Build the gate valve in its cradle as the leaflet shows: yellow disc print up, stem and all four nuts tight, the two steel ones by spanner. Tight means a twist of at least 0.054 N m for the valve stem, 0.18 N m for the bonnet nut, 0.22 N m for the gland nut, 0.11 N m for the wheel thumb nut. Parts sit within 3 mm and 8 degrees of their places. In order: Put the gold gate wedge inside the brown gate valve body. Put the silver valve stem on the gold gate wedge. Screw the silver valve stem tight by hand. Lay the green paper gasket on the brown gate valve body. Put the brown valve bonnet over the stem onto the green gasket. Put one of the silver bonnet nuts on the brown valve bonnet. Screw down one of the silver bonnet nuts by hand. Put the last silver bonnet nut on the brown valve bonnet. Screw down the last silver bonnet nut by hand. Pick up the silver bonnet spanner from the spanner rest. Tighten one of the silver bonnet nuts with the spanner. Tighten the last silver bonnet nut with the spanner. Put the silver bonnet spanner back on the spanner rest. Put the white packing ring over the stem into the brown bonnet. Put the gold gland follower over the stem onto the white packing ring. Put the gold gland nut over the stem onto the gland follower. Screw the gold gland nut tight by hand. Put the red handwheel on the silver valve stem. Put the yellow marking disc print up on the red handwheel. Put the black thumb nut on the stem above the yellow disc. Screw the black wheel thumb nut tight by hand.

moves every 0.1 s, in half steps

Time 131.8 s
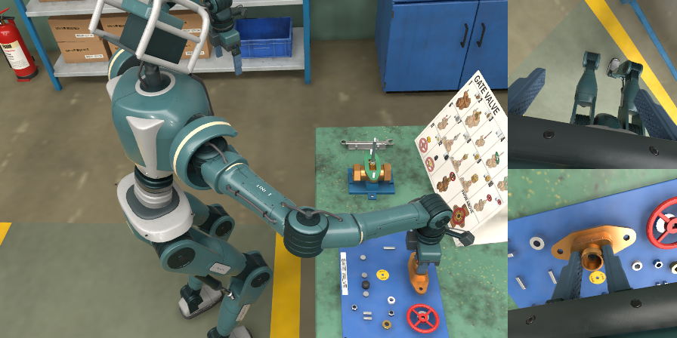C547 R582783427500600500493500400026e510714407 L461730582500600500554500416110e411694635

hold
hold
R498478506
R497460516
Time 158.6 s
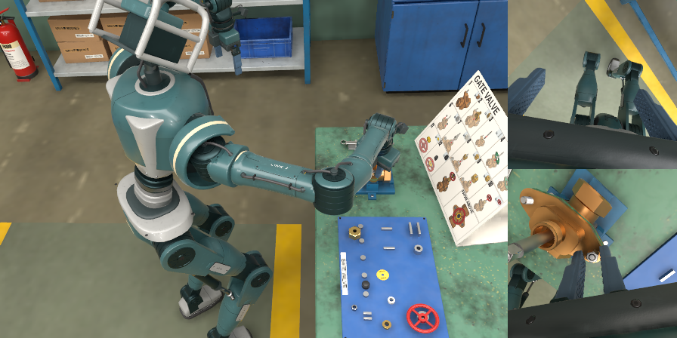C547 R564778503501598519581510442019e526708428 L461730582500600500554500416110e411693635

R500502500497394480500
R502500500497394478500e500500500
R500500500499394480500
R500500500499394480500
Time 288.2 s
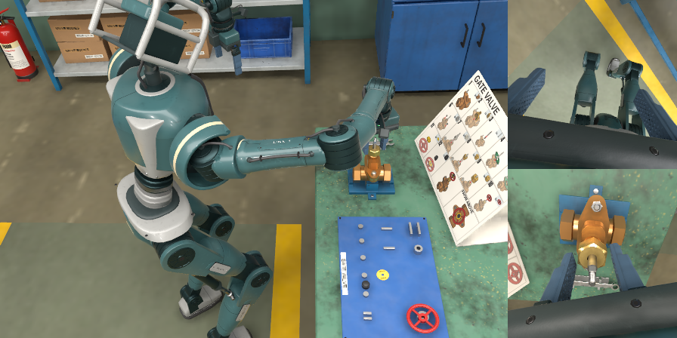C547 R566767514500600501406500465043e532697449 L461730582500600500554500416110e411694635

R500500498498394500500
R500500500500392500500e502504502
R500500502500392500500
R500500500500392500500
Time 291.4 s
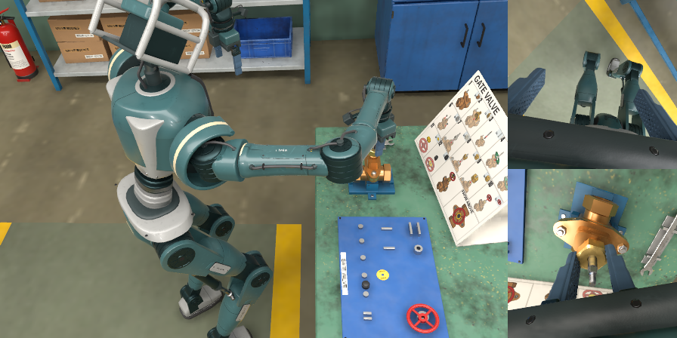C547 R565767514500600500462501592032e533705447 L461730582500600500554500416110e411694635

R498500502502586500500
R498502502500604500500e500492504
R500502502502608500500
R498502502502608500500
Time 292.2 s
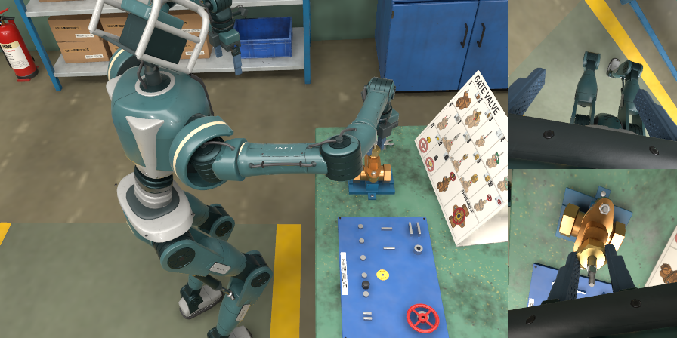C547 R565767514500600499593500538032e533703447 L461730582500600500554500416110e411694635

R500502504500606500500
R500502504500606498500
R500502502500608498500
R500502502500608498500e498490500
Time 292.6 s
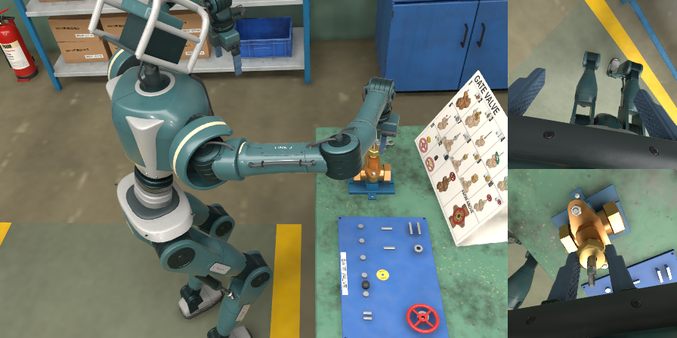C547 R565767514500600500592500460032e533702447 L461730582500600500554500416110e411694635

R500502502500608500500
R500502502500608498500
R500502502500608498500
R502502502500608500500
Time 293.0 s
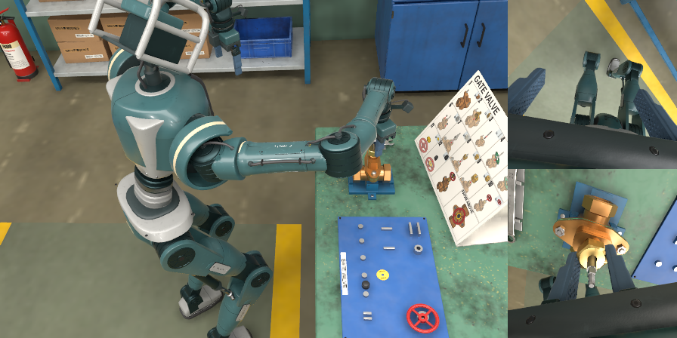C547 R565767514499600500534500406032e532700447 L461730582500600500554500416110e411694635

R502502502500608500500e498486504
R502500502500608498500
R502500502500608498500
R502500502500608500500
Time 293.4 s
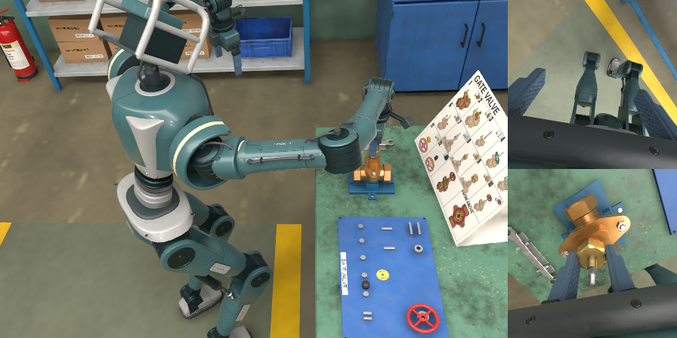C547 R566767514500600500456500410032e532698448 L461730582500600500554500416110e411694635

R502500502500608500500
R502502502500608500500
R502502500500608500500
R502502500500608500500e498488504
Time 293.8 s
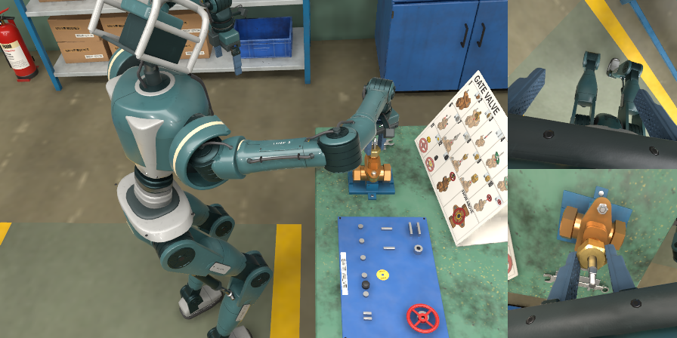C547 R566767514500600501405500469032e532698448 L461730582500600500554500416110e411694635

R500502502500600500500
R500502502500562500500
R500502500500522500500
R500502500500504500500
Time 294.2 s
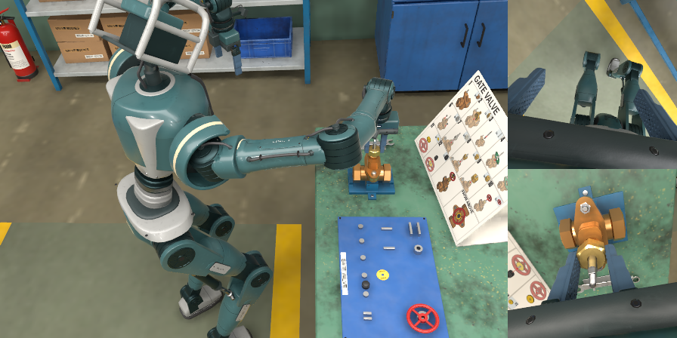C547 R566767514500600501400500507032e532696449 L461730582500600500554500416110e411694635

hold
R500502500500500500514
R500502500500500500511
hold
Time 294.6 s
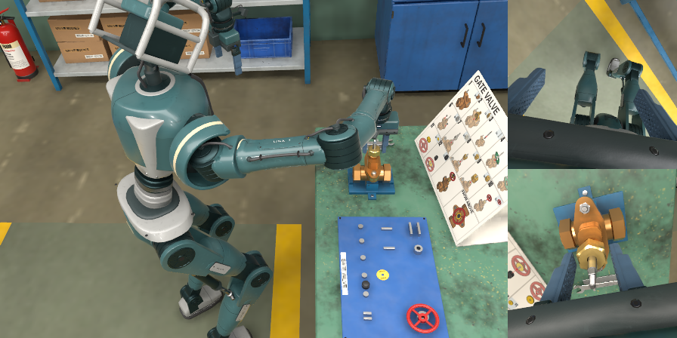C547 R566767514500600500400500507043e532696449 L461730582500600500554500416110e411694635

R500498500
R500498500500492500500
R500500502500454500500
R500500500500416500500
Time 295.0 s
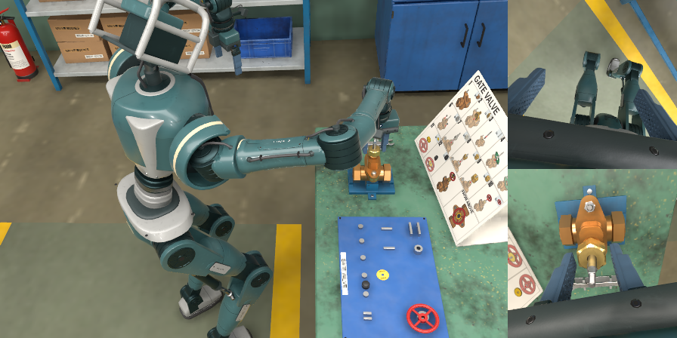C547 R565767514500600501401500484043e532696449 L461730582500600500554500416110e411694635

R502500500500396500500
R500500500498392500500
R500500500500392500500e500502500
R500500500500394500500
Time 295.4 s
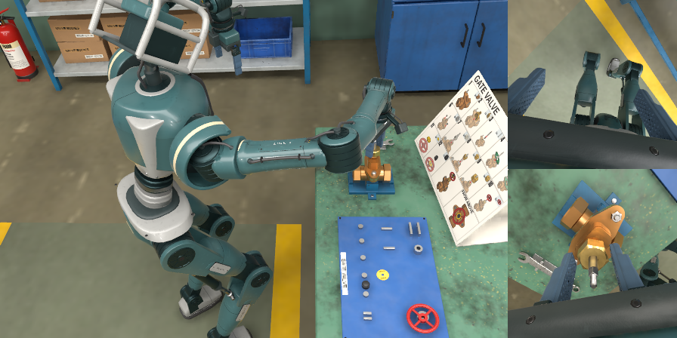C547 R566767514500600500443500418043e532698448 L461730582500600500554500416110e411694635

R500500500500394500500
R500500500500392500500
R500500500500392500500
R500500500500392500500e500502498
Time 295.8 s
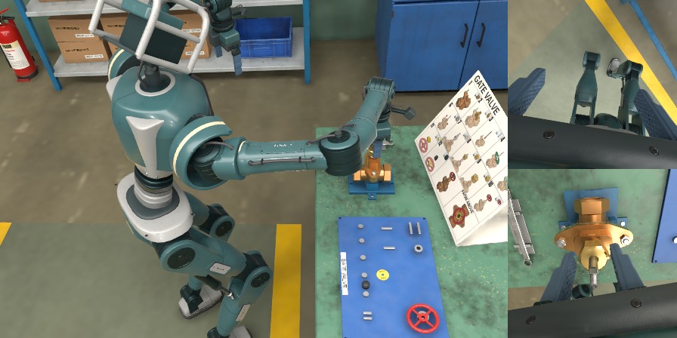C547 R566767515500600500519500402043e533700448 L461730582500600500554500416110e411694635

R500502500500392500500
R500500500500392500500
R500500500500392500500
R500500500500392500500
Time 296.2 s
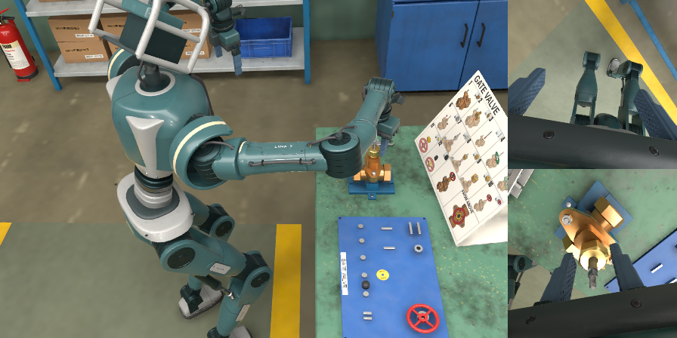C547 R565767515500600500584500446043e533701448 L461730582500600500554500416110e411694635

R498500500500392500500e500502498
R498500498500394500500
R500500500500394500500
R500500500500392500500
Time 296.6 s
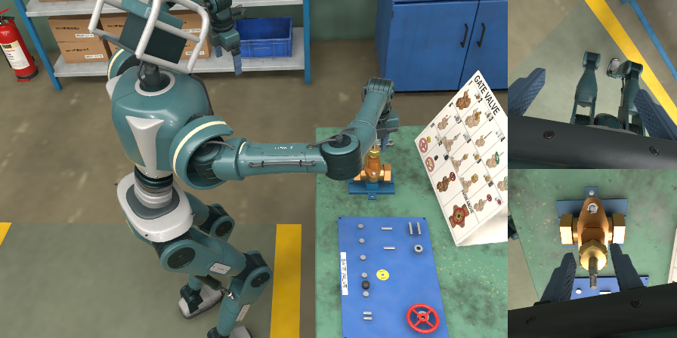C547 R565767515500600499597500523043e533702447 L461730582500600500554500416110e411694635

R500500500500392500500
R500502500500392500500e500500500
R500500502500392500500
R500498502500392500500
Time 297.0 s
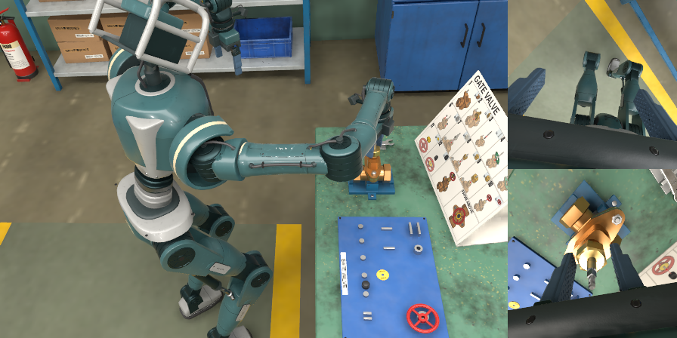C547 R565767515501600500559500581043e533703447 L461730582500600500554500416110e411694635

R500500498500392500500
R502502498500392500500
R502500500498394500500e500500502
R500500502498400500500
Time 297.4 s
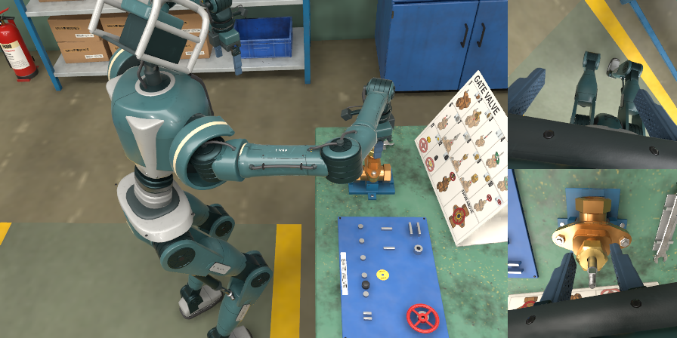C547 R565767514501600500474500597043e533704447 L461730582500600500554500416110e411694635

R500500502500436500500
hold
hold
R500500500500500500481
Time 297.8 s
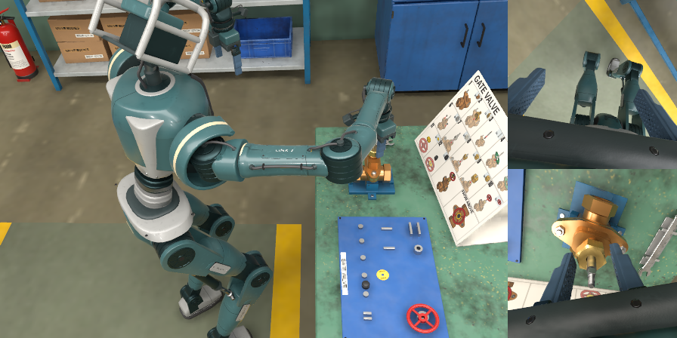C547 R565767514501600500456500590043e533705447 L461730582500600500554500416110e411694635

hold
hold
hold
R498500502500508500500
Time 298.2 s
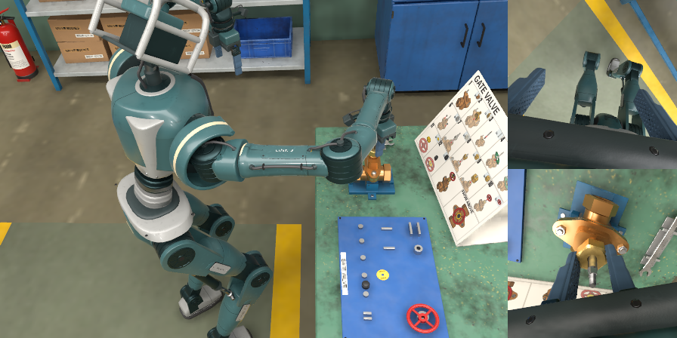C547 R565767514501600500457500590032e533705447 L461730582500600500554500416110e411694635

R498500502500546500500
R498500502500586500500
R498500502500604500500e500492504
R498500502500608500500
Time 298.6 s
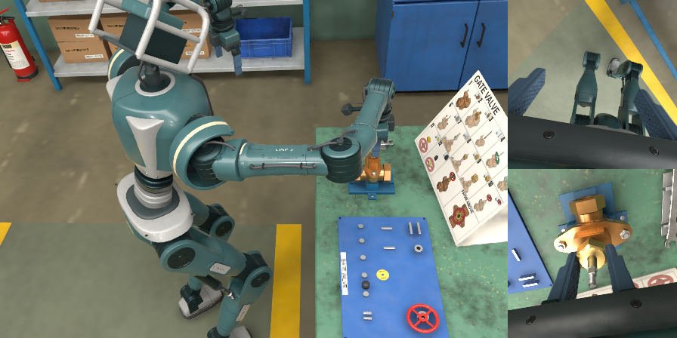C547 R565767514501600499517500599032e533704447 L461730582500600500554500416110e411694635

R498502502502608500500
R498502502502608500500
R498500502502610500500e500492502
R498500504502610500500
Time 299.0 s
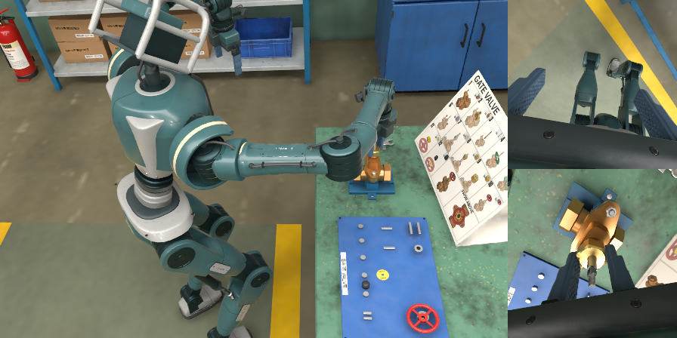C547 R565767514500600499583500556032e533703447 L461730582500600500554500416110e411694635

R498500504502610500500
R500500504502608500500
R500500504502608500500
R500500504500610500500e498490502
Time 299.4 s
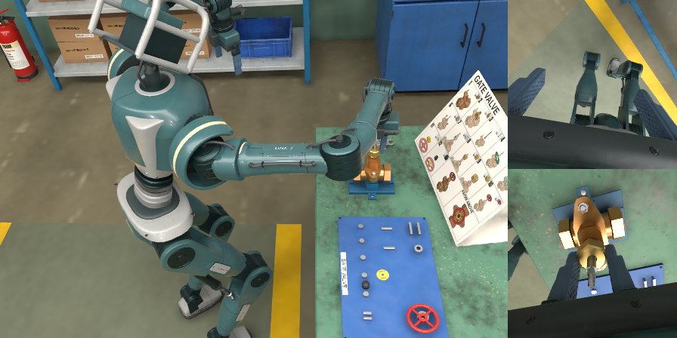C547 R565767514500600499598500480032e533703447 L461730582500600500554500416110e411694635

R500500504500610498500
R500500504500610498500
R502500504500608498500
R502500502500608498500e498490500
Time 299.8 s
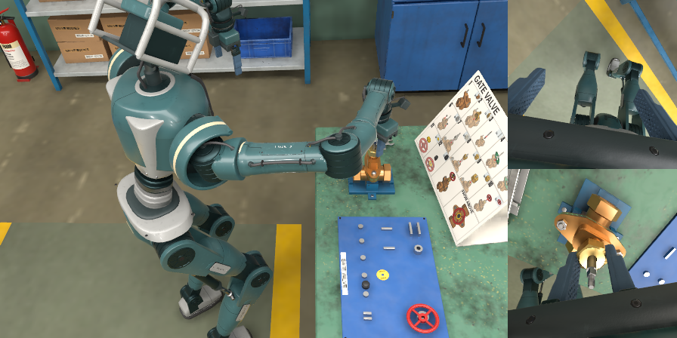C547 R565767514499600500553500415032e533701447 L461730582500600500554500416110e411694635

R502500502500610498500
R502500502500610498500
R502500502500610498500
R502500502500608498500e498486504
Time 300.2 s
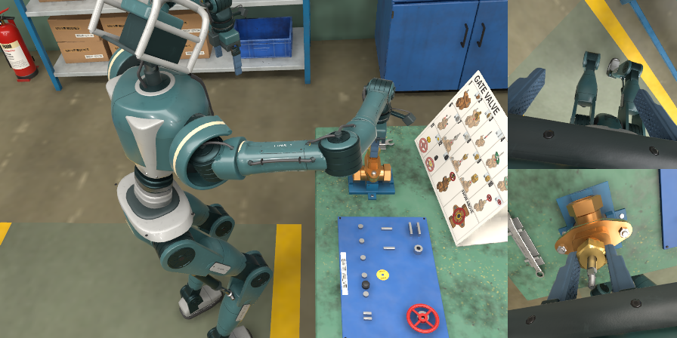C547 R565767514499600500475500403032e532700448 L461730582500600500554500416110e411694635

R502500502500608498500
R502500500500608498500
R502500500500608500500
R502500500500608500500
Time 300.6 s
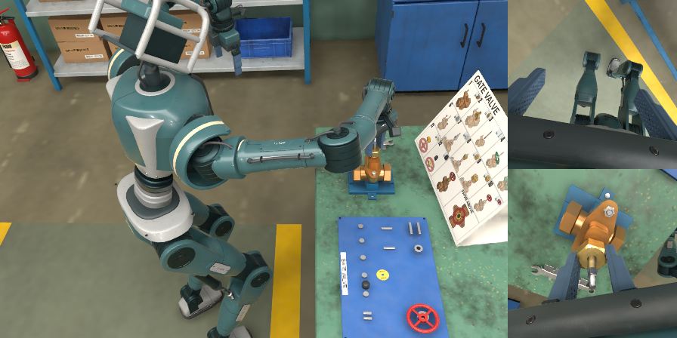C547 R566767514500600501413500451032e532698448 L461730582500600500554500416110e411694635

R502500500500608500500
R500500500500602500500e498488504
R500500500500564500500
hold
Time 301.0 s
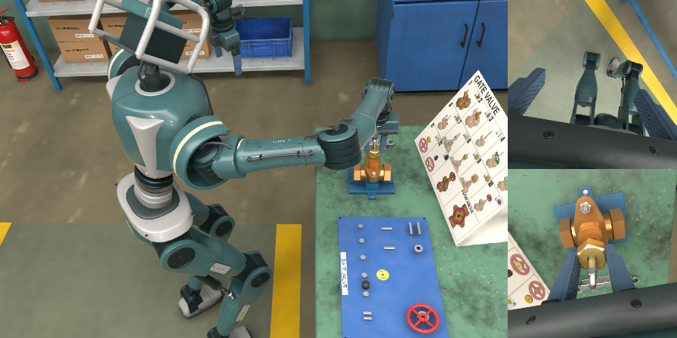C547 R566767514500600501400500507032e532696449 L461730582500600500554500416110e411694635

R500500500500504500500
hold
hold
R500500500500500500514
R500500500500500500511
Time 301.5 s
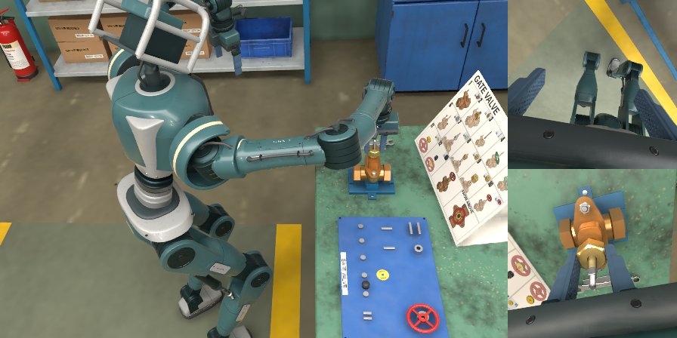C547 R566767514500600501400500507034e532696449 L461730582500600500554500416110e411694635

hold
hold
R500500500500492500500
R500500500500454500500
